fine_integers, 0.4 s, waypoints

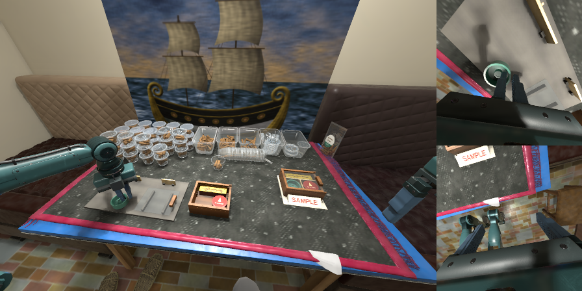R 327 -336 236, 0 0 -100, 0 -100 0, 110. L 425 399 36, 0 0 -100, 64 -77 0, 13. Base. Camera 117 13 496, 82 13 -55, 15 -99 0
32706,-33628,23574,-31416,-3,-1,11000,42482,39884,3633,-29527,-10665,24,1302,0,0,0

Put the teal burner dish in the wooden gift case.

32704,-33628,23575,-31417,-10,-10,11000,42486,39889,3675,-29529,-10670,15,2,29,56,9
